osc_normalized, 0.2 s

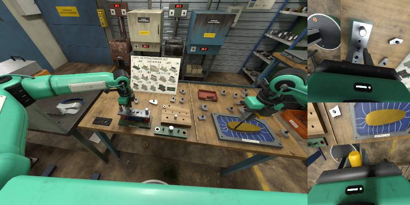R 436 -411 218, 0 0 -100, -2 -100 0, 19. L 543 176 136, 0 0 -100, 100 -9 0, 29. Base. Head 3 46. Camera 136 3 616, 69 4 -72, 5 -100 0

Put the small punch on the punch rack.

[0.000, 0.000, 0.000, 0.000, 0.000, 0.000, 0.79, -0.005, 0.001, -0.048, 0.001, 0.015, 0.000, 0.48, 0.000, 0.000, 0.000, 0.000, 0.000]
